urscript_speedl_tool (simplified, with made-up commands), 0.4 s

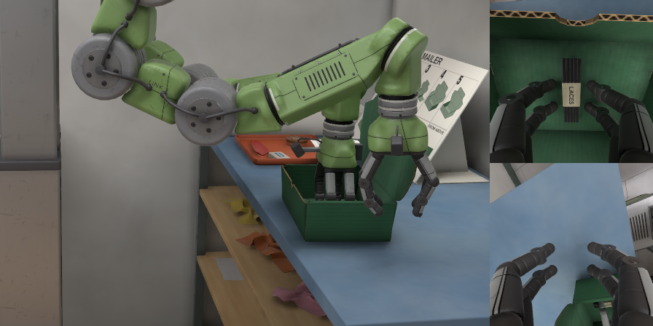R 266 405 1246, 11 99 3, -98 10 16, 45, tips 18 -30 147, 18 31 146, -18 31 146, -18 -30 147. L 197 512 1517, 0 100 0, -13 0 99, 41, tips 18 28 147, 18 -28 147, -18 -28 146, -18 28 147. Base. Camera 531, 1 27 96, 100 -5 0

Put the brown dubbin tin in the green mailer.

right: speedl(in_tool([0.000, 0.000, 0.000, 0.00, 0.00, 0.00]), a=5)
right: rq_move(165)
right: set_thumb([0.000, 0.000, 0.000])
right: set_index([0.000, 0.000, 0.000])
right: set_middle([0.000, 0.000, 0.000])
right: set_ring([0.000, 0.000, 0.000])
left: speedl(in_tool([0.001, 0.001, -0.128, 0.00, 0.00, 0.00]), a=5)
left: rq_move(173)
left: set_thumb([0.000, 0.000, 0.000])
left: set_index([0.000, 0.000, 0.000])
left: set_middle([0.000, 0.000, 0.000])
left: set_ring([0.000, 0.000, 0.000])
set_base([0.000, 0.000, 0.000])
